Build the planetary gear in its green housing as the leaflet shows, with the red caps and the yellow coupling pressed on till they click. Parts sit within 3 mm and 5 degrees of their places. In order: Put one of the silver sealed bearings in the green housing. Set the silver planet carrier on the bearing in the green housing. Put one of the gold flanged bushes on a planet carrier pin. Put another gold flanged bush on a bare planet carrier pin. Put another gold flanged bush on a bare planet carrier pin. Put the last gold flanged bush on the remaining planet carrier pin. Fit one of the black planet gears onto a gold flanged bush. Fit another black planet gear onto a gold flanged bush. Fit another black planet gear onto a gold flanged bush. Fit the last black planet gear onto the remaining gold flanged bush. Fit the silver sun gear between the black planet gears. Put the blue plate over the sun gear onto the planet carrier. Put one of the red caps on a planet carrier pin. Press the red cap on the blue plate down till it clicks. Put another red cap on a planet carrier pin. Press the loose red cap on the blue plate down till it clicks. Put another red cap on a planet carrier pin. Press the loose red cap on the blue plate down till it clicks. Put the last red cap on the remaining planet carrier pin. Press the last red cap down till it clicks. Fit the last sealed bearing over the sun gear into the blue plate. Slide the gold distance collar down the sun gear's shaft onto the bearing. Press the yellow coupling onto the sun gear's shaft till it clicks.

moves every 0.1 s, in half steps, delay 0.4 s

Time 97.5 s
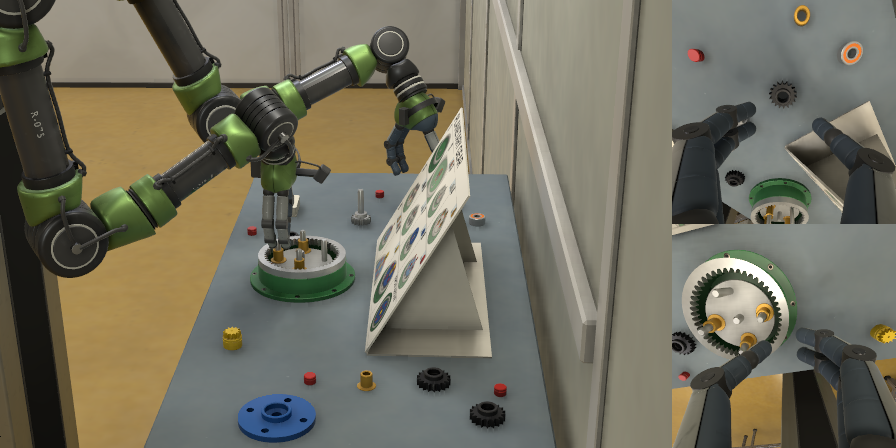C523 R474686665500600501481501402025t500478645i512521647m488521647e397661613 L533688745500600500572500430059t500539646i512463647m488463646e442654730

R520496386497520499500
R524494391498520501500t500499500i500501500m500501500
R529496398498520501500
R535498402498520501500t500499500i500501500m500501500
R540500406500520500500m500501500
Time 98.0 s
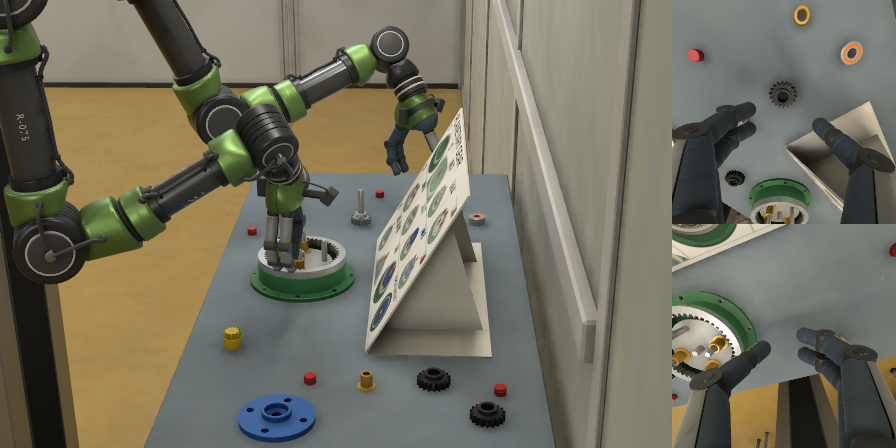C523 R478686642500600500469500405028t500477645i512522647m488522647e393661610 L533687745500600500572500430059t500539646i512463647m488463646e442654730

R544498410499522498500t500498500i500502500m500502500
R549500414499522498500m500501500
R553502417497524499500m500501500
R557502422498524501500m500501500
R558502426498524501500t500499500i500501500
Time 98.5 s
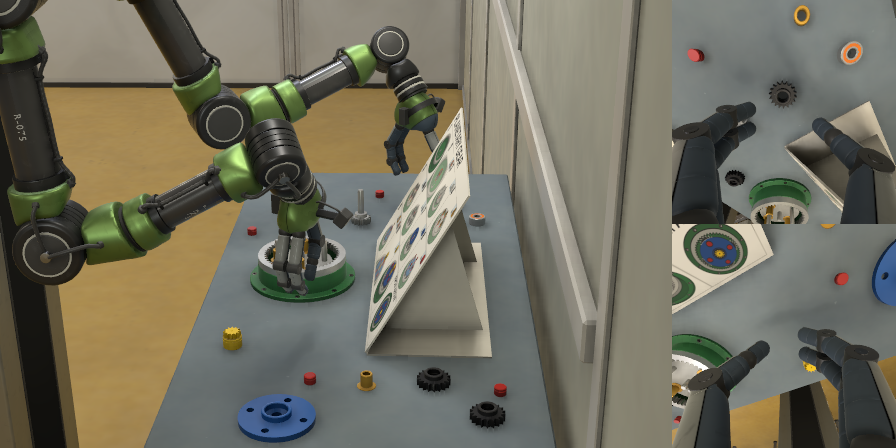C523 R485685622500600501456500410030t500476645i512523647m488523647e396661609 L533687745500600500572500430059t500539646i512463647m488463646e442654730

R556500433500524500500m500501500
R552500438499522498500i500501500m500501500
R546502445499520498500
R542506451499518498500t500499500i500501500m500501500
R537514457499516498500
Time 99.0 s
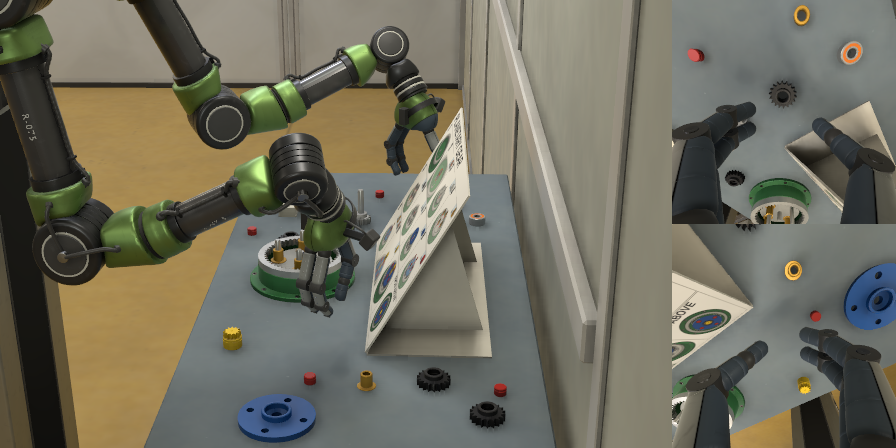C523 R496686607499600500442500419033t500474645i512525647m488525647e406660606 L533687745500600500572500430059t500539646i512463647m488463646e442654730

R531526461500514500500
R521540471
R514550480498506501500
R505550490
R501546496
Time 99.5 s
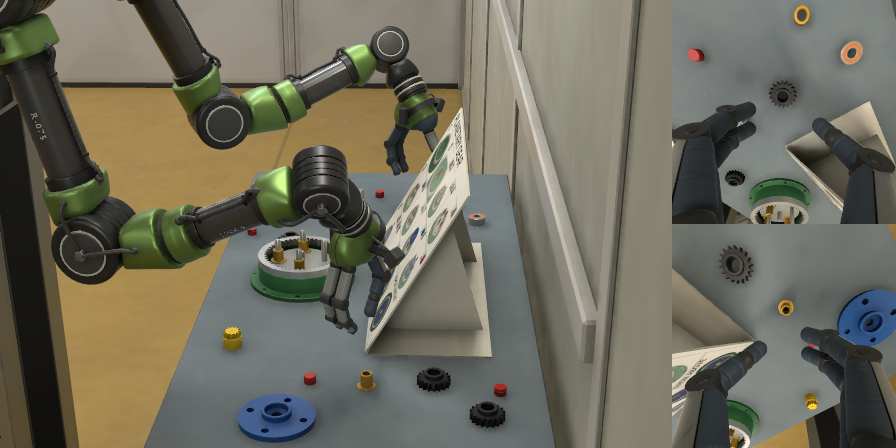C523 R505688597500600500432500427035t500473645i512526647m488526647e412658604 L533687745500600500572500430059t500539646i512463647m488463646e442654730

R498536501
R498528501
R498516501
hold
hold
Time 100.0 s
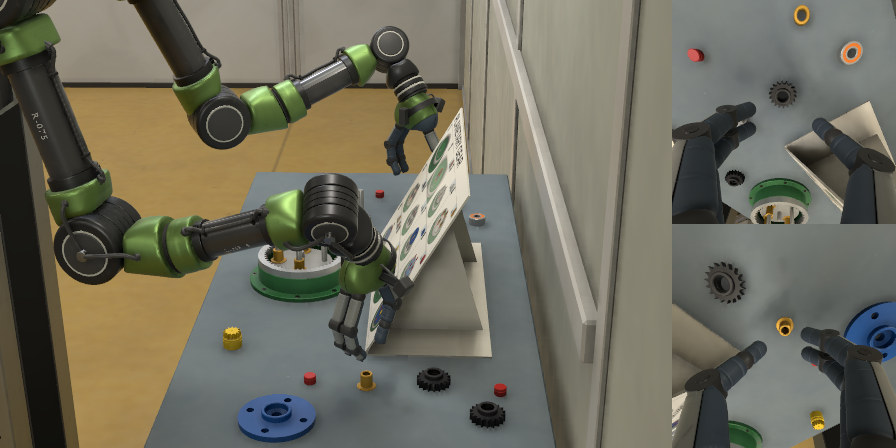C523 R507697595499600500430499428036t500473645i512526647m488526647e412658603 L533687745500600500572500430059t500539646i512463647m488463646e442654730

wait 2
R498506501
R499512503
R499520503
R501522502
R498524501
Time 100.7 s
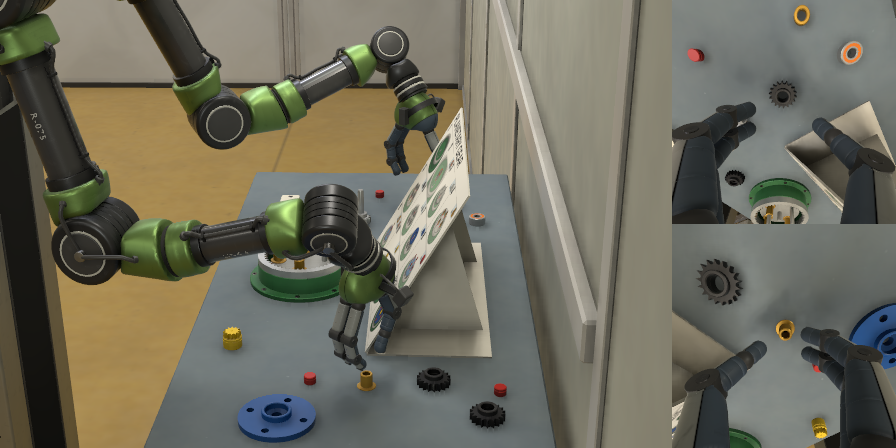C523 R507700595499600500430499428036t500473645i512526647m488526647e412658603 L533687745500600500572500430059t500539646i512463647m488463646e442654730

R498524501
R497524499
R497522499
R497520499
R497516499
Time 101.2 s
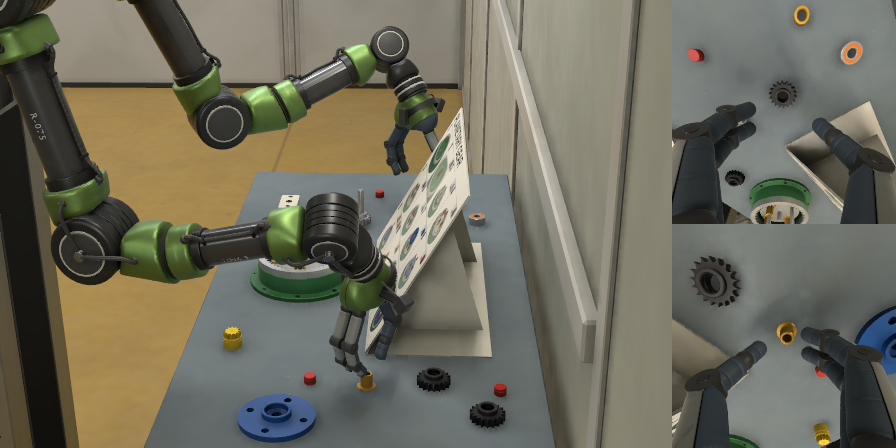C523 R507703596499600500430499428036t500473645i512526647m488526647e411658604 L533687745500600500572500430059t500539646i512463647m488463646e442654730

R498510501
hold
hold
hold
Rt500504500i500495500m500495500
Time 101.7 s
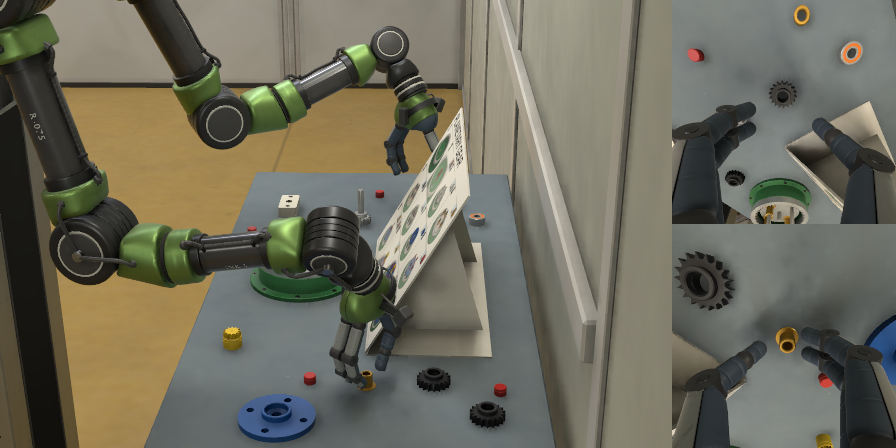C523 R507708596499600500430499428036t500473645i512526647m488526647e411658604 L533687745500600500572500430059t500539646i512463647m488463646e442654730

hold
Rt500505500i500494500m500495500
Rt500504500i500494500m500495500
Rt500504500i500494500m500495500
Rt500504500i500494500m500495500
Rt500504500i500494500m500495500
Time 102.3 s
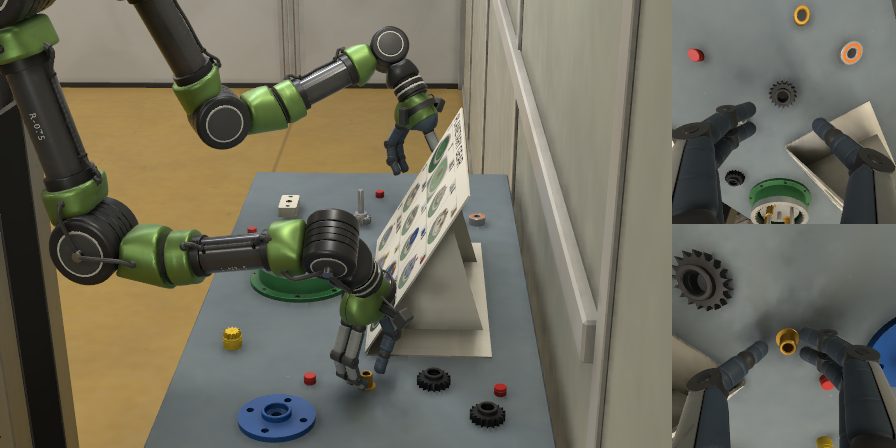C523 R507708596499600500430499428029t500476645i512522647m488522647e411658604 L533687745500600500572500430059t500539646i512463647m488463646e442654730

Rt500504500i500494500m500495500
Rt500504501i500494500m500494500
Rt500504500i500494499m500494499
Rt500502500i500499499m500494500
Rt500503499i500497499m500498499
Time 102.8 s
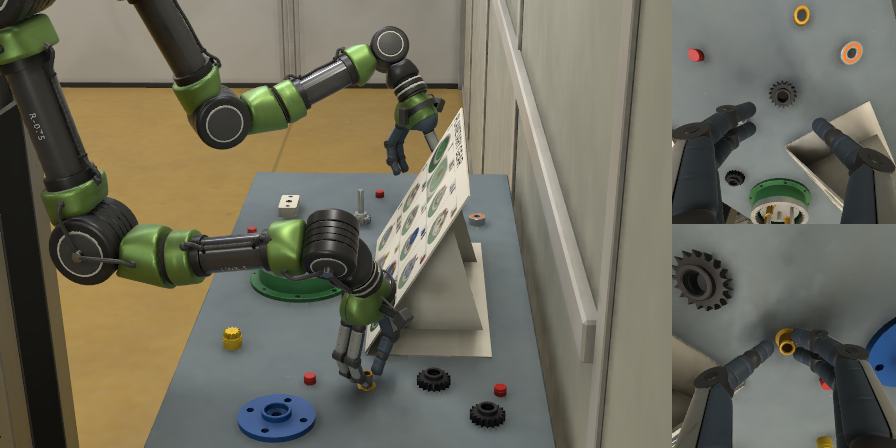C523 R507708596499600500430499428016t500482645i512514647m488515647e411658604 L533687745500600500572500430059t500539646i512463647m488463646e442654730

Rt500506497i500495498m500497498
Rt500508496i500493497m500495497
Rt500506498i500494498m500496498
hold
hold
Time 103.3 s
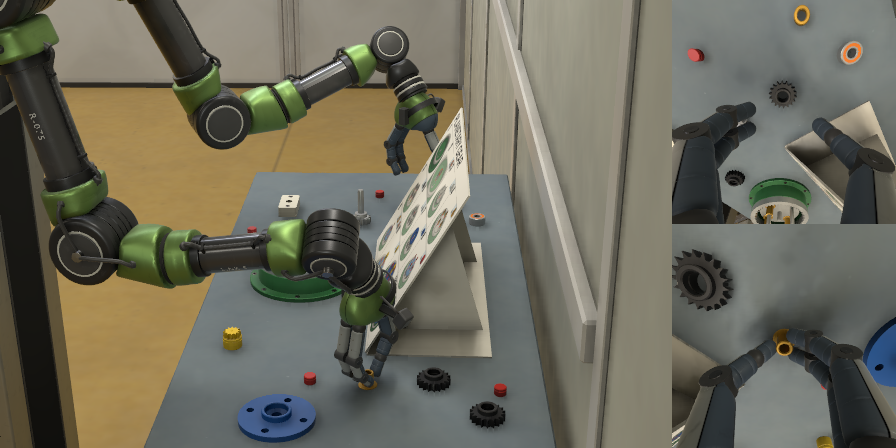C523 R507708596499600500430499428010t500484646i512511647m488511647e411658604 L533687745500600500572500430059t500539646i512463647m488463646e442654730

R497490499
R499480498
R500462500t500506498m500495498
R498448501
R498434501
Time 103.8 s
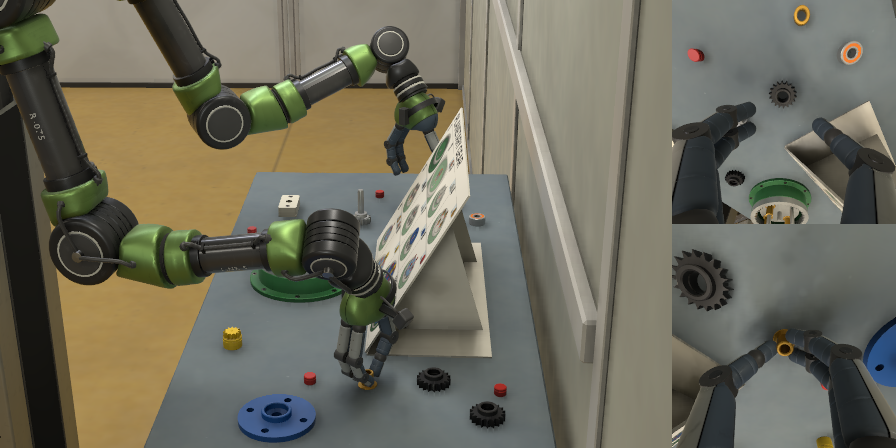C523 R507708596499600500430499428008t500485645i512511647m488511646e411658604 L533687745500600500572500430059t500539646i512463647m488463646e442654730

R497426499i500494498
R496420501t500507497
R493420505502498499500
R482428515500496500500
R471438525500492500500i500493497m500494498
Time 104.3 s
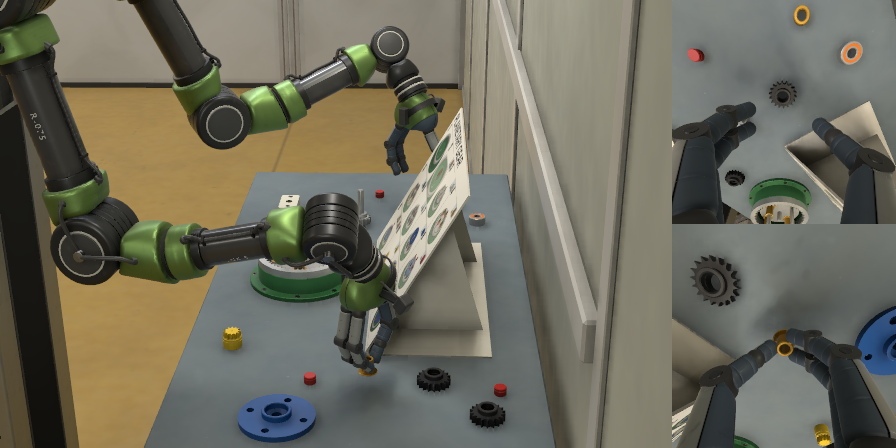C523 R507700596500600500430499428008t500485645i512511647m488511646e412658604 L533687745500600500572500430059t500539646i512463647m488463646e442654730

R459456538500488500500
R449472548500486500500
R441486555500484500500
R435494562501482502500
R434498569501480502500
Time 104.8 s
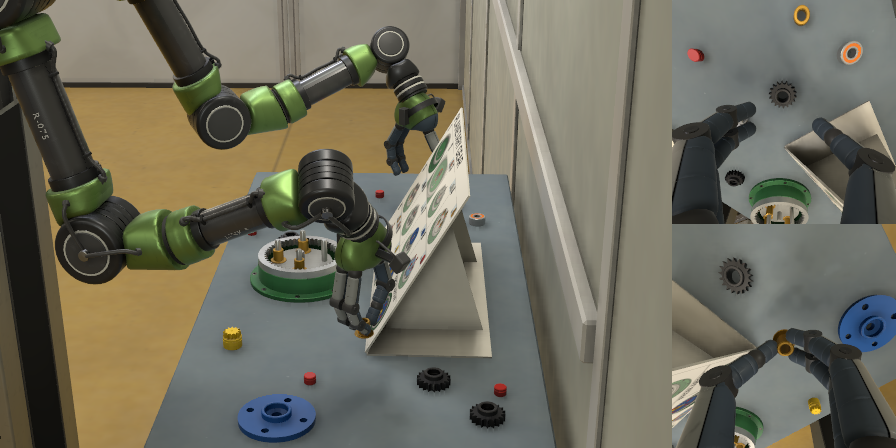C523 R504686598500600500432500427008t500486645i512510647m488511646e412658604 L533687745500600500572500430059t500539646i512463647m488463646e442654730

R436500575501478502500
R443500583502478499500
R449498589502480499500
R456496595502480499500
R464496600501482502500
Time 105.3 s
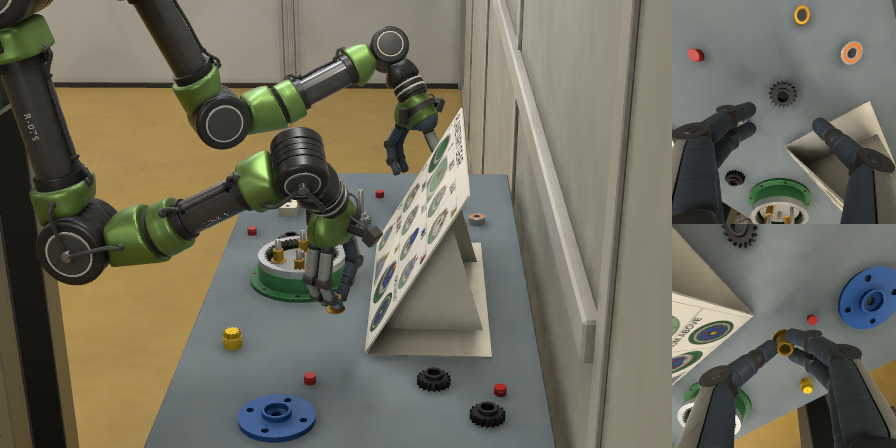C523 R493683610500600499441499419008t500486645i512510647m488511646e402660607 L533687745500600500572500430059t500539646i512463647m488463646e442654730

R479498606501482502500
R491500610501484502500
R503500614502486499500
R510498616502486499500
R513498619502486499500
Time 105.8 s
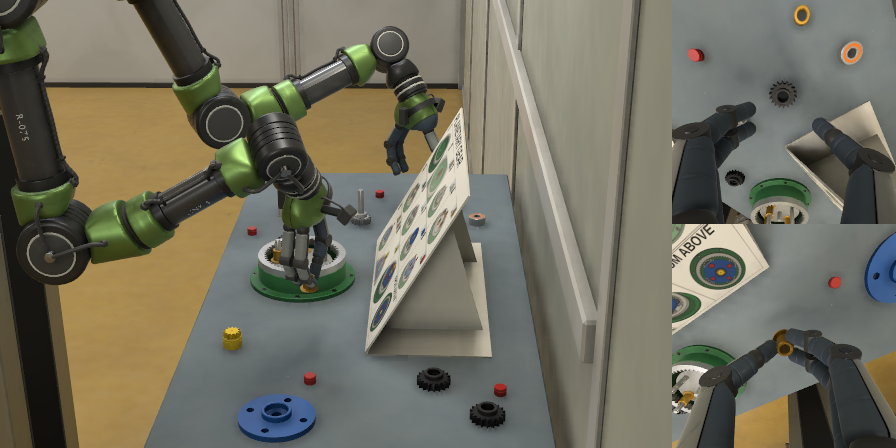C523 R485683626500600499452500412008t500486645i512510647m488511646e396661609 L533687745500600500572500430059t500539646i512463647m488463646e442654730

R513498617502486499500
R511498611502486499500
R509496601502488499500
R508496591502490499500
R508496580502490499500
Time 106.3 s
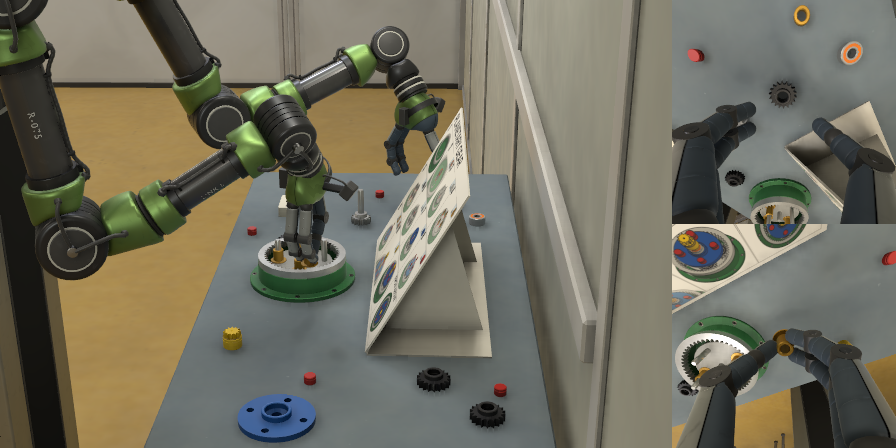C523 R486683651500600499462499407008t500486645i512510647m488511646e403660613 L533687745500600500572500430059t500539646i512463647m488463646e442654730

R508498567502492499500
R506498557502492499500
R505500549
R504500545500494500500
R504504541500494500500
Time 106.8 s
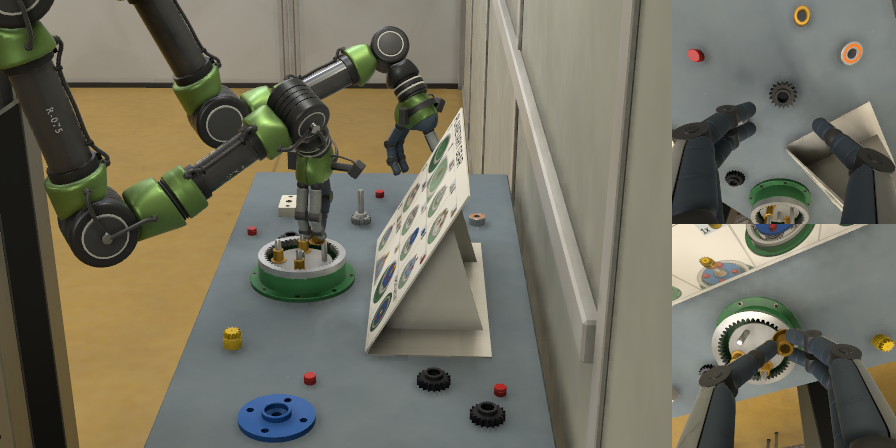C523 R488683669500600499469499405008t500486645i512510647m488511646e409658618 L533687745500600500572500430059t500539646i512463647m488463646e442654730

R505506538
R503512533502496499500
R501516525
R498520513
R499518504
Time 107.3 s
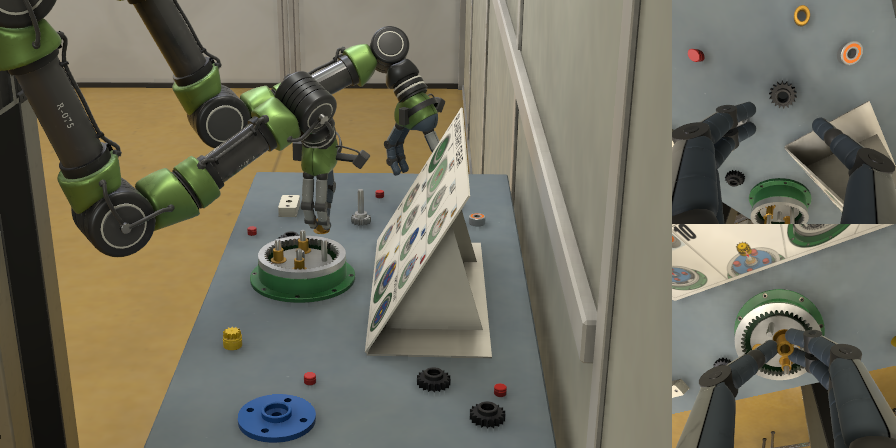C523 R490684681499600499474499404008t500486645i512510647m488511646e415656624 L533687745500600500572500430059t500539646i512463647m488463646e442654730

hold
R497506499
hold
hold
hold
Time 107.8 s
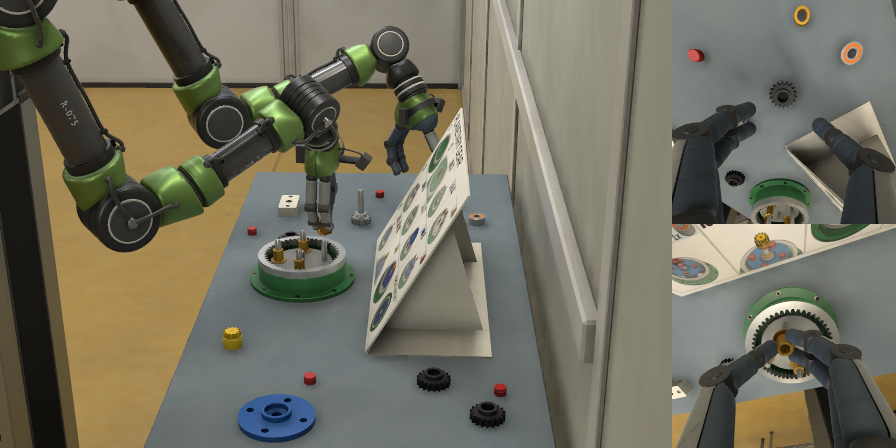C523 R490687685500600500475500403008t500486645i512510647m488511646e415656625 L533687745500600500572500430059t500539646i512463647m488463646e442654730

R497502497498498501500
R497504497
R497506497496500499500
R497508497496500499500
R497512497
R497516497
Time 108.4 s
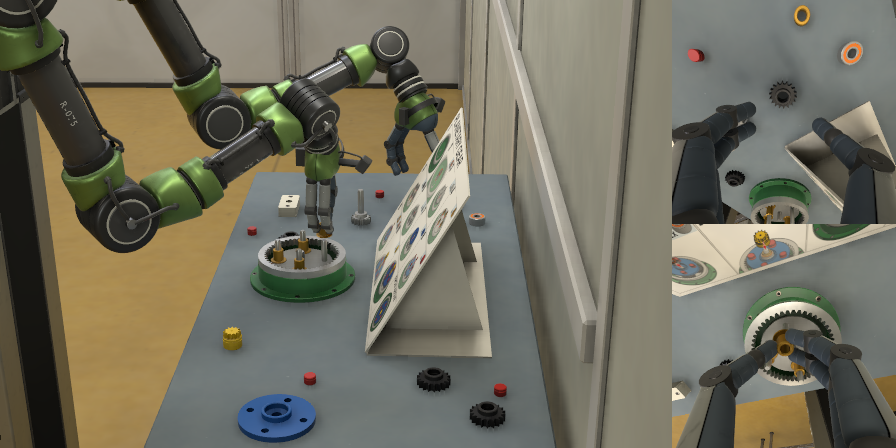C523 R490688685499600500475499403008t500486645i512510647m488511646e415656625 L533687745500600500572500430059t500539646i512463647m488463646e442654730

R497518497
R497520499
R497522499
R499522498
R499522498
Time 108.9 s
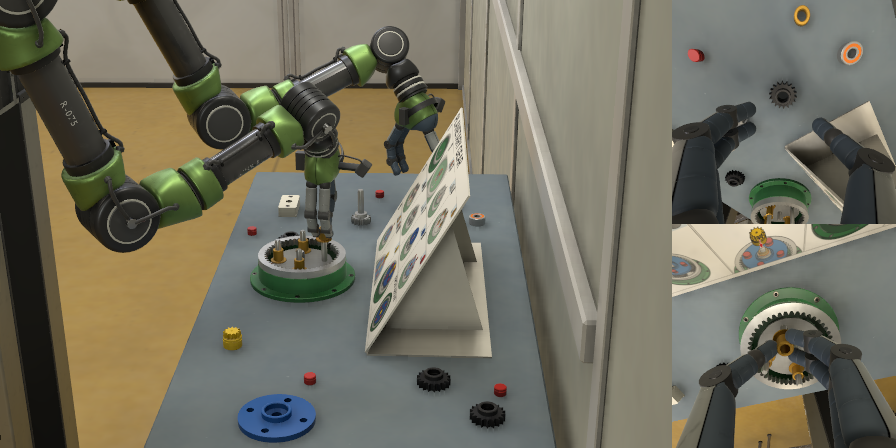C523 R490690684499600497476497403008t500486645i512510647m488511646e415656625 L533687745500600500572500430059t500539646i512463647m488463646e442654730

R499520496
R499520498
R497516499
R497510499
R497504499
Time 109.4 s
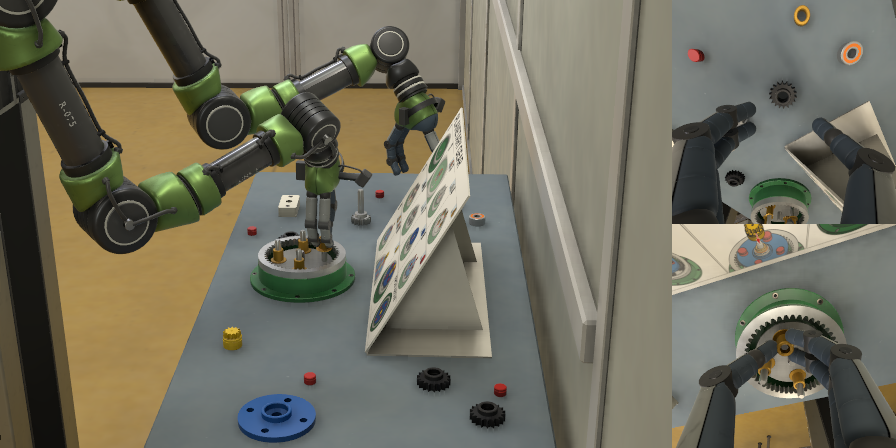C523 R490694684499600497476497403008t500486645i512510647m488511646e414657624 L533687745500600500572500430059t500539646i512463647m488463646e442654730

hold
hold
hold
Rt500503499i500497499m500497499
Rt500500501i500499500m500499500
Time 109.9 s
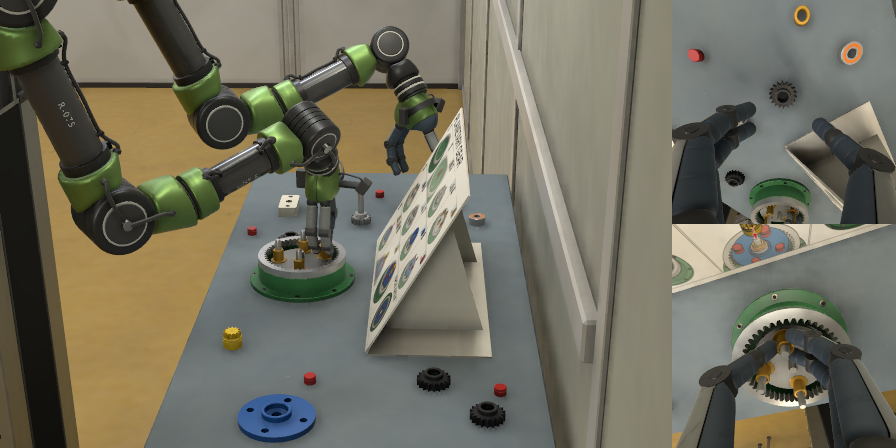C523 R490698684499600497476497403008t500486645i512510647m488511646e413657624 L533687745500600500572500430059t500539646i512463647m488463646e442654730

Rt500498500i500502500m500502500
Rt500498500i500503500m500503500
Rt500497499i500504500m500504500
Rt500495500i500508500m500507500
Rt500496500
Rt500498500
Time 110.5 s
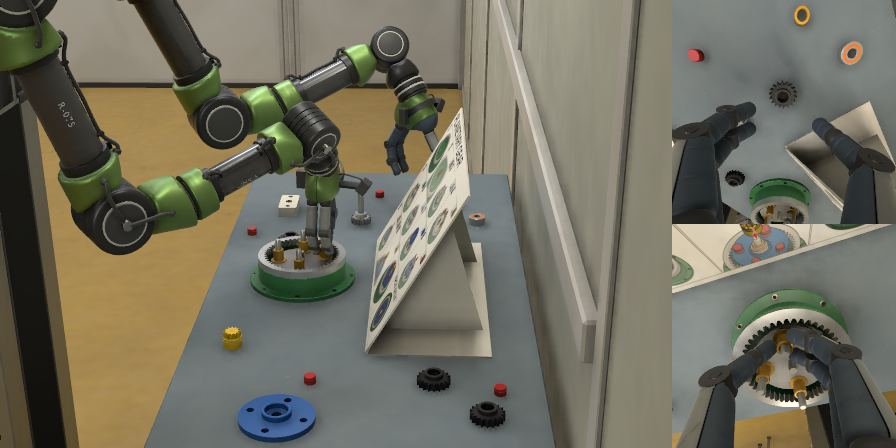C523 R490698684499600497476497403011t500484646i512511647m488512647e413657624 L533687745500600500572500430059t500539646i512463647m488463646e442654730

hold
hold
R497496499
R497488499
R497474499
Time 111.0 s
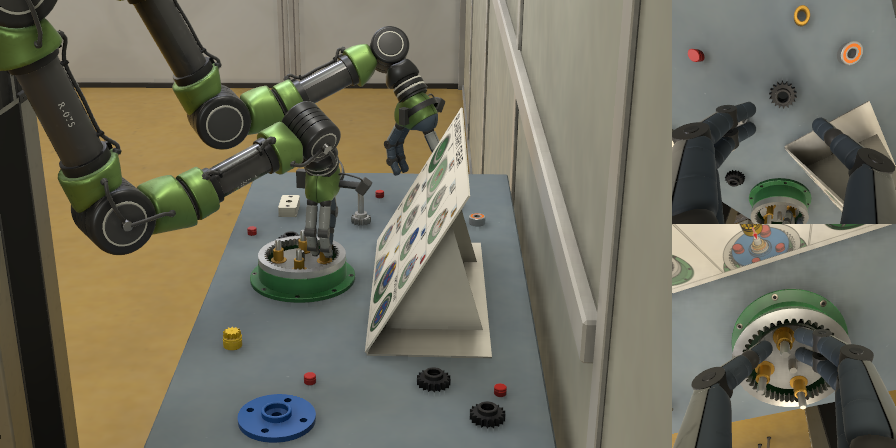C523 R490698684499600497476497403023t500479645i512520647m488519647e413657624 L533687745500600500572500430059t500539646i512463647m488463646e442654730

R499460498
R498450494
R497448486500502500500
R495454474500504500500m500501500
R495466462500506500500
R493478451500506500500t500499501i500501500
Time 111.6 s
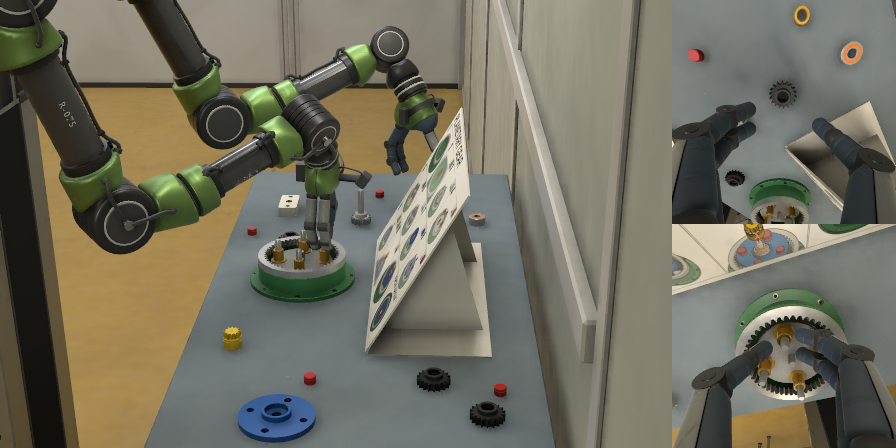C523 R490694684500600497476497403023t500479645i512520647m488520647e414657624 L533687745500600500572500430059t500539646i512463647m488463646e442654730

R491486446500506500500
R491492440500506500500t500498500i500502500m500501500
R490494431500508500500
R490496421500510500500t500498500m500502500
R488500409500512500500t500499500
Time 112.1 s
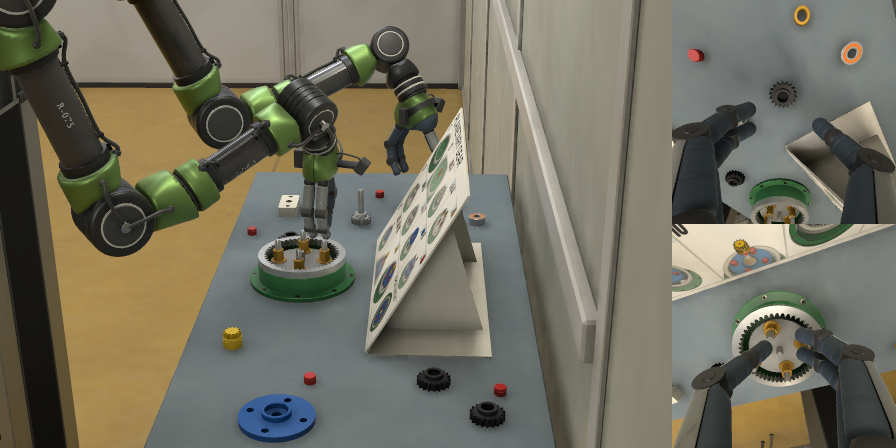C523 R490686677500600498473498404025t500478646i512520647m488520647e413657622 L533687745500600500572500430059t500539646i512463647m488463646e442654730

R486502397500512500500t500498500i500502500m500502500
R482502387500514500500
R483500383500514500500t500498500i500503500m500502500
R483498378500516500500m500502500
R485500378500516500500t500498500i500502500m500503500
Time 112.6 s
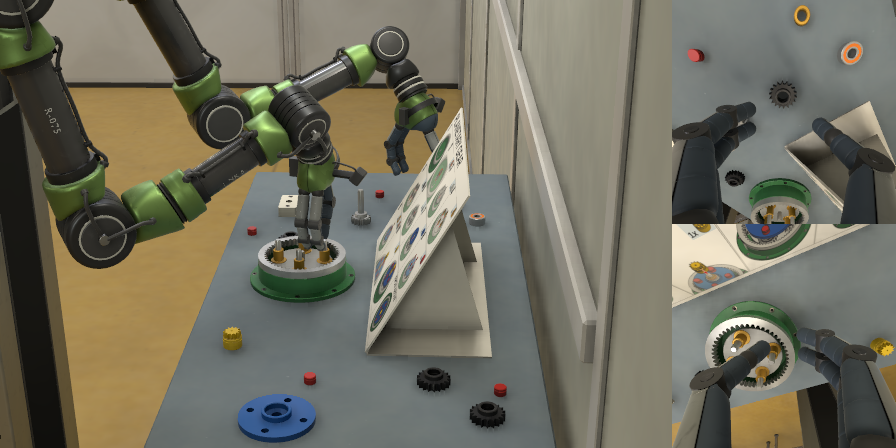C523 R488686662500600498466498406028t500476646i512522647m488522647e406659616 L533688745500600500572500430059t500539646i512463647m488463646e442654730

R483500376500516500500
R481500379500514500500t500498500i500502500m500502500
R480500382500514500500t500498500
R484498387500514500500t500498500i500502500m500502500
R491496388500516500500t500498500
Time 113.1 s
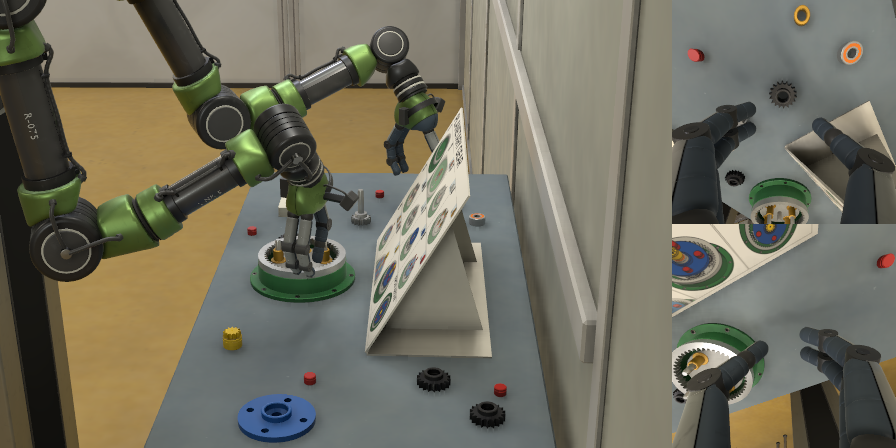C523 R485686638499600499456499410034t500474646i512525647m488525647e397661610 L533687745500600500572500430059t500539646i512463647m488463646e442654730

R505496392500516500500t500498500i500503500m500503500
R521498394500516500500t500498500
R538500401500516500500t500497500i500503500m500503500
R554502410497516499500t500498500
R569502422497516499500t500498500i500502500m500502500
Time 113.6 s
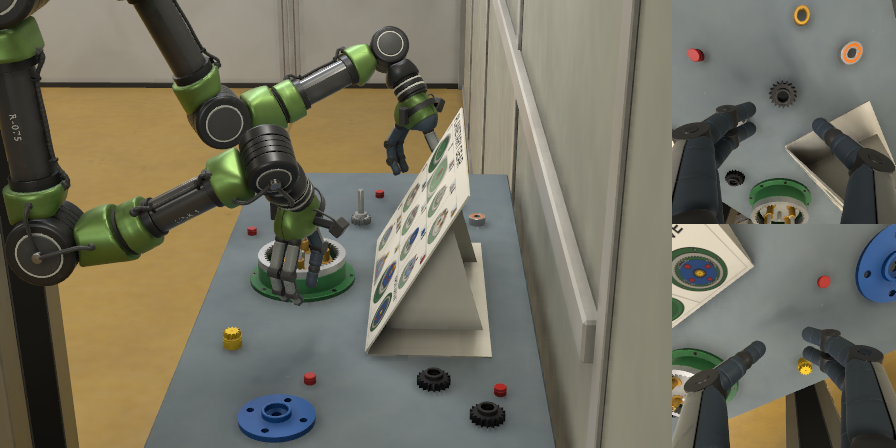C523 R482686618500600500449500414039t500471646i512527647m488527647e393661609 L533687745500600500572500430059t500539646i512463647m488463646e442654730

R580502434497516499500
R590502444500516500500t500498500i500502500m500502500
R599504449500516500500t500498500
R606506451499516498500t500497500i500503500m500503500
R609506450499516498500
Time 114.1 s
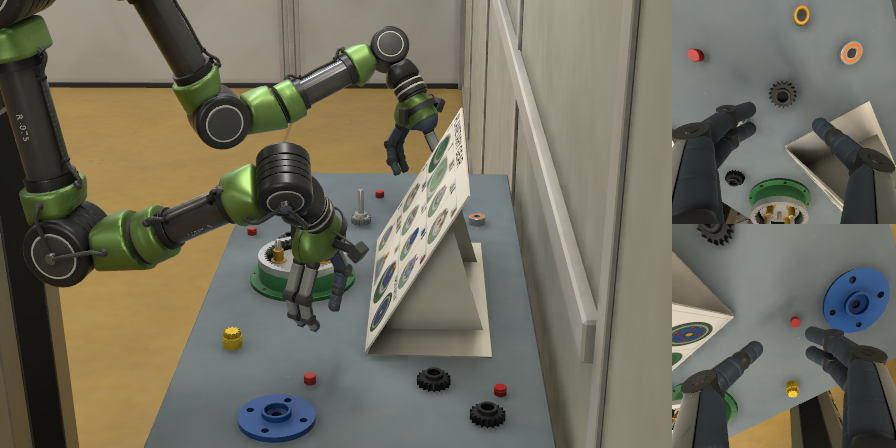C523 R492686600500600500439500420045t500468646i512531647m488531647e401660606 L533687745500600500572500430059t500539646i512463647m488463646e442654730

R611504447499516498500t500497500i500503500m500503500
R609502448499516498500
R603502450499516498500t500498500i500502500m500502500
R596504454499516498500
R589504457499514498500t500498500i500502500m500502500
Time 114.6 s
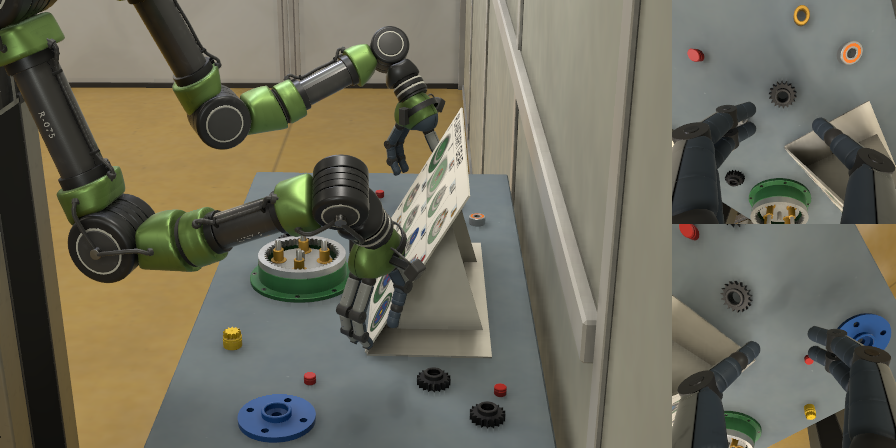C523 R514688588499600500430500428051t500465646i512534647m488534647e422655599 L533687745500600500572500430059t500539646i512463647m488463646e442654730

R582504462499512498500
R572504465499512498500t500498500i500502500m500502500
R563504469499510498500
R554502472499508498500
R545498477499508498500m500501500
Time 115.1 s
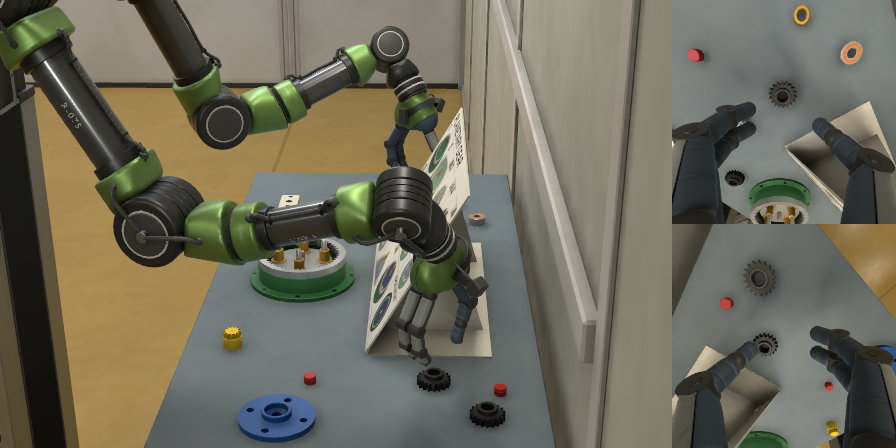C523 R532689580499600500424500435055t500463646i512536647m488536647e436647594 L533687745500600500572500430059t500539646i512463647m488463646e441654730

R536496481
R527498486
R518498491499502498500
hold
hold
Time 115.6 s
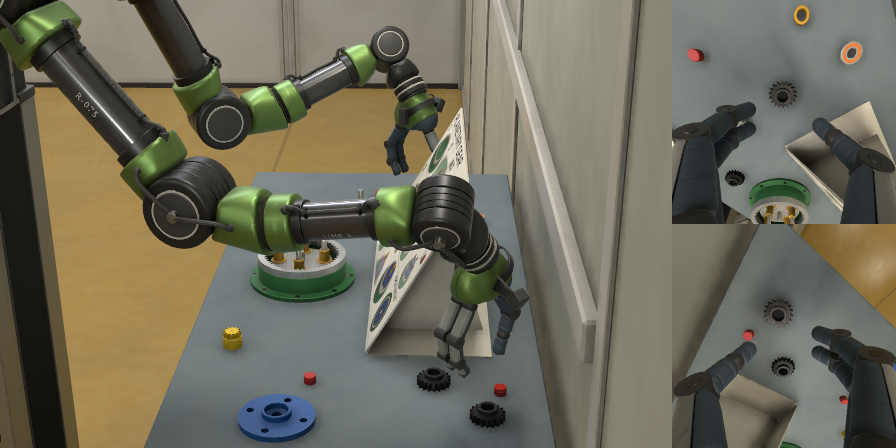C523 R544689574499600500420500440058t500462646i512537647m488537647e447639590 L533687745500600500572500430059t500539646i512463647m488463646e441654730

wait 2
Lt500502501i500497501m500497501
Lt500511502i500489502m500489502
Lt500521503i500476502m500481503
Lt500528500i500473500m500470500
R497498499 Lt500525498i500474498m500473498
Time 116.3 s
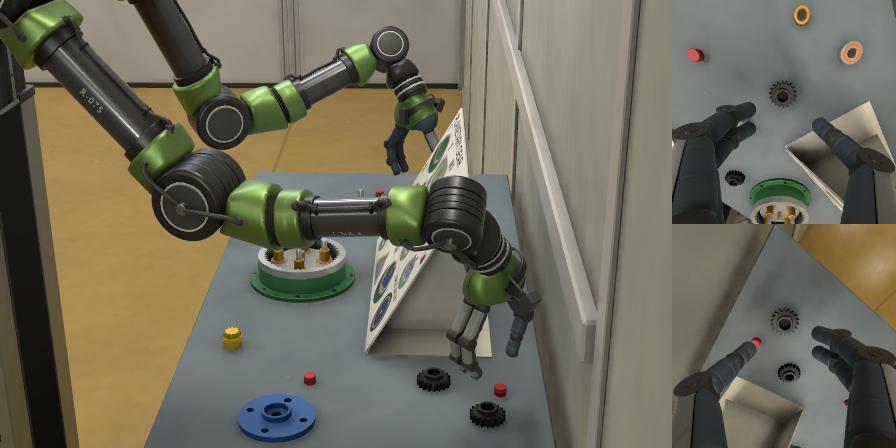C523 R548689572500600500419500441058t500462646i512537647m488537647e451636589 L533687745500600500572500430060t500539646i512462647m488462647e441654730

Lt500517497i500484497
hold
hold
hold
L497506499t500495500i500505500m500505500
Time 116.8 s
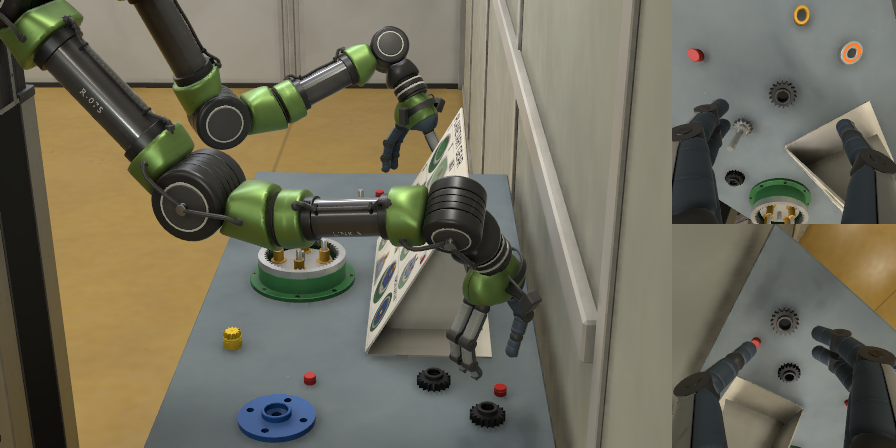C523 R548689572500600500419500441058t500462646i512537647m488537647e451636589 L533687745500600500572500430126t500572646i512429648m488429647e441654730

L498514501t500491500i500509500m500509500
L497522499t500488500i500512500m500511500
L497526499t500489500i500511500m500511500
L497526499t500489500i500511500m500511500
L498528501t500489500i500511500m500511500
L498526501t500489500i500511500m500511500
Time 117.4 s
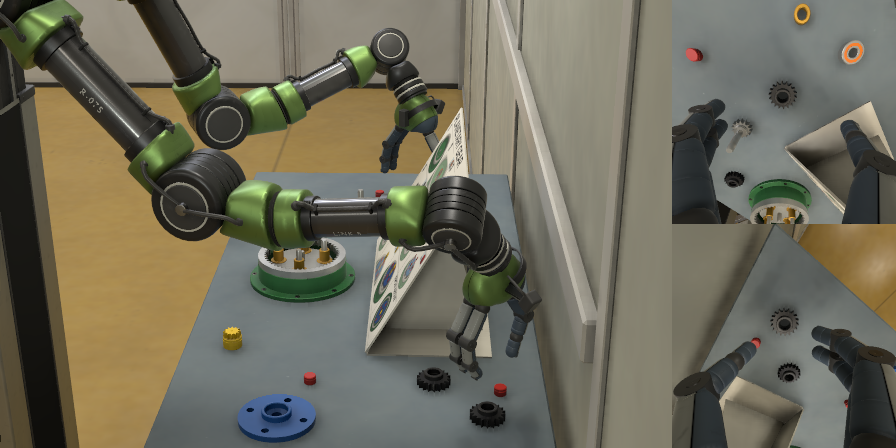C523 R548689572500600500419500441058t500462646i512537647m488537647e451636589 L533689745500600500572500430118t500569646i512433647m488433647e441654730

L498526501t500489500i500511500m500511500
L498526501t500489496i500511495m500511496
L498526501t500489492i500511490m500511491
L501522502t500488486i500513485m500512485
L501520502t500488487i500511488m500511487
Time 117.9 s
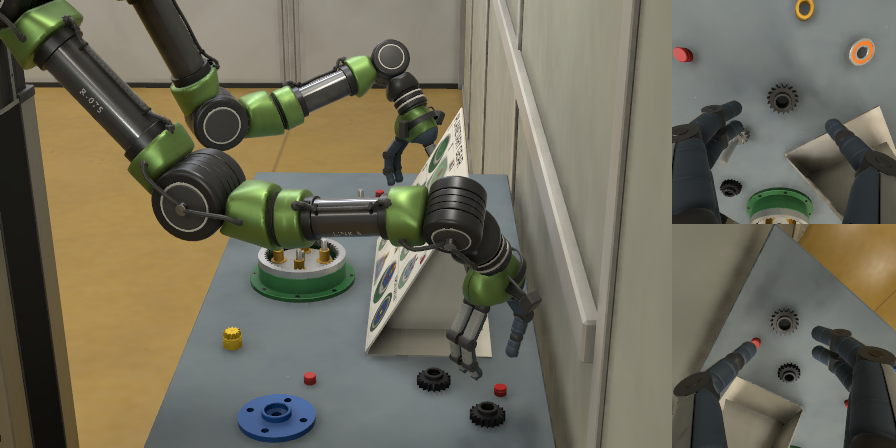C523 R548689572500600500419500441058t500462646i512537647m488537647e451636589 L533694745500600500572500430085t500552646i512450647m488450647e440654730

Lt500489491i500509493m500510492
L498506501t500498499i500500499m500501500
Lt500500498i500500499m500501499
Lt500498499i500502499m500502499
Li500503499
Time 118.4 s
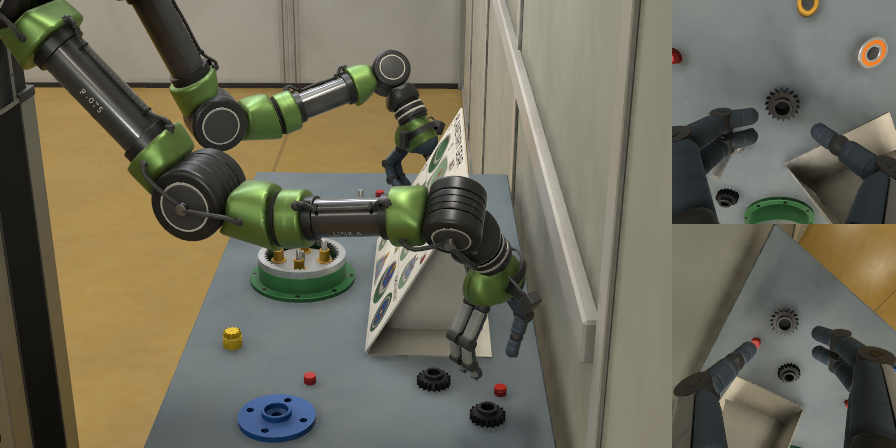C523 R548689572500600500419500441058t500462646i512537647m488537647e451636589 L533699746500600500572500430047t500533632i512469632m488469632e440654730

hold
L497502499i500501500
L498508501499498498500t500497498i500502499m500503499
L498516501t500499500i500501500m500501500
L498522501t500497499i500502499m500502499
L497526499t500499501i500502501m500501501
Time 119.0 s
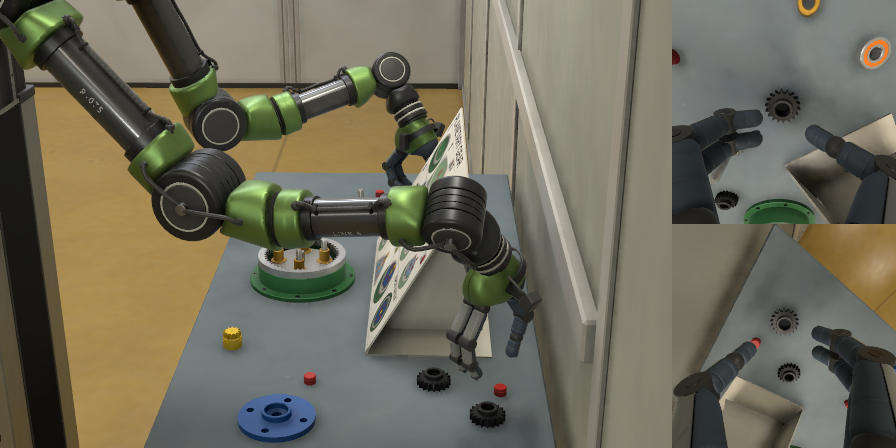C523 R548689572500600500419500441058t500462646i512537647m488537647e451636589 L533700746500600500572500430039t500529630i512472631m488473631e440655730

L497526499t500499500i500501500m500502500
L497524499t500501501i500500501m500500501
L497524499t500500501i500501500
L497520499
L497518499
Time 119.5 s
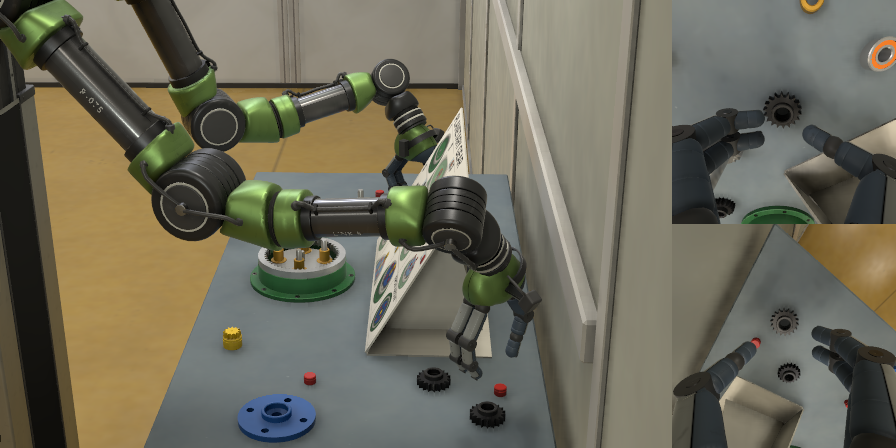C523 R548689572500600500419500441058t500462646i512537647m488537647e451636589 L533704746500600500572499431034t500526629i512475630m488475631e439655729

L497514499
L499512498
L499510498
L499510498
L498508501
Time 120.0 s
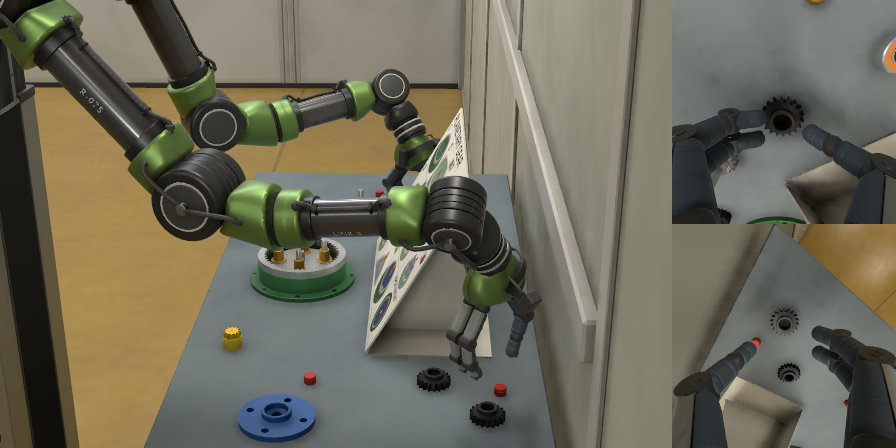C523 R548689572500600500419500441058t500462646i512537647m488537647e451635589 L533708746500600500572499431034t500526630i512475631m488475631e438655729

hold
hold
hold
hold
Lt500494500i500505500m500505500
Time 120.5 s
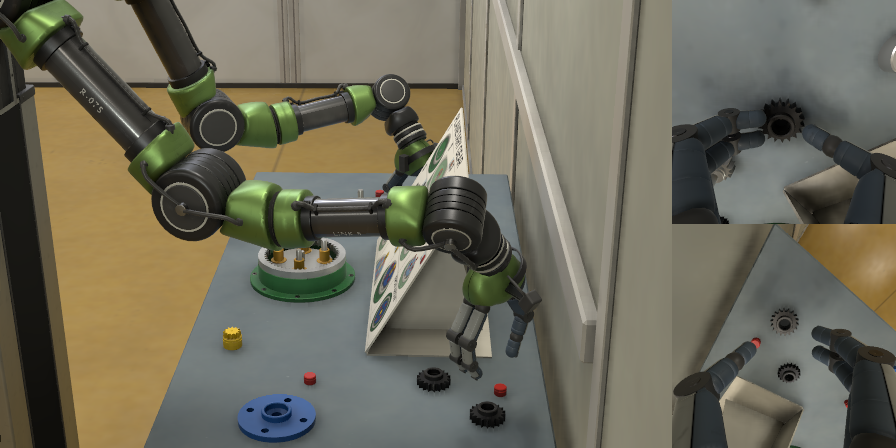C523 R548689572500600500419500441058t500462646i512537647m488537647e451635589 L533711745501600500572499431034t500526630i512475631m488475631e439655729

hold
Lt500494499i500505500m500505499
Lt500494500i500505500m500505500
Lt500494500i500505500m500505500
Lt500495500i500502500m500505500
Lt500499499m500501499
Lt500497497i500503498m500503498
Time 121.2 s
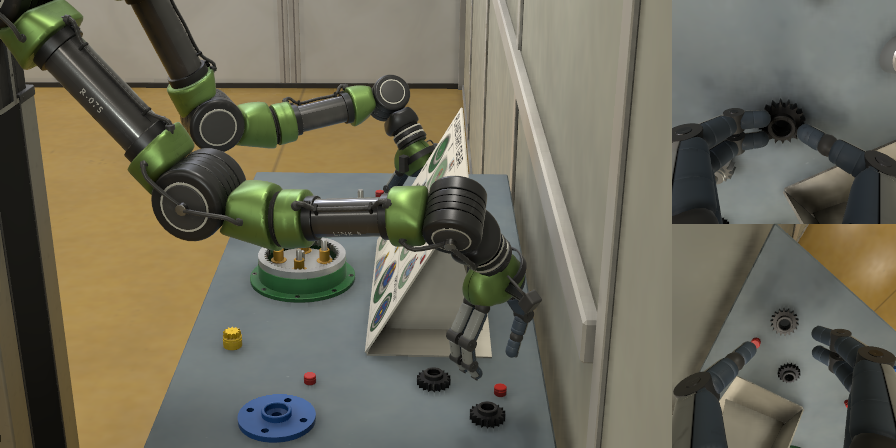C523 R548689572500600500419500441058t500462646i512537647m488537647e451635589 L533711746501600500572499431023t500520630i512480631m488479631e438655729

hold
Lt500497498
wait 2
L499492498
L499486498
L499480498i500504498
L499480498t500498499i500503499
hold
